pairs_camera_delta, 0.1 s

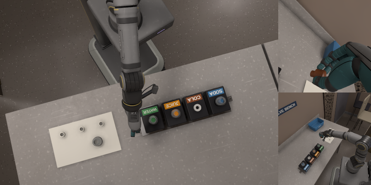R -14 119 903, -5 29 96, 4 96 -29, 14, tips 13 25 104, 18 51 106, 3 54 105. Base. Camera 1094, 0 -14 -99

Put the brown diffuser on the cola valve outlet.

position x=+49 y=-14 z=+1 rotation rx=+0.0 ry=-9.6 rz=-1.7 grip=-14 thumb thumb_x=+1 thumb_y=+11 thumb_z=-3 index index_x=-1 index_y=-8 index_z=-3 middle middle_x=+0 middle_y=-4 middle_z=-2 | base forward=+0 left=+0 turn_left=+0.0
